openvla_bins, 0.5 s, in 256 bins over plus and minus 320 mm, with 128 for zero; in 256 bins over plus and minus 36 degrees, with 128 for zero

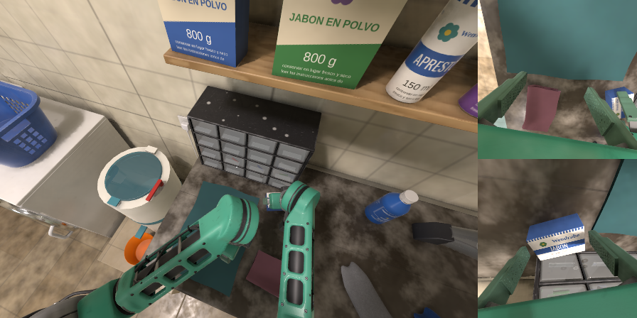R 153 156 729, -1 21 98, -100 1 -1, 104. L -8 245 586, 0 53 85, 48 -74 47, 101. Base. Camera 750, 0 -53 -85

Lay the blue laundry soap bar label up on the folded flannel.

128 130 137 128 128 128 254 128 128 128 128 128 128 247 128 128 128
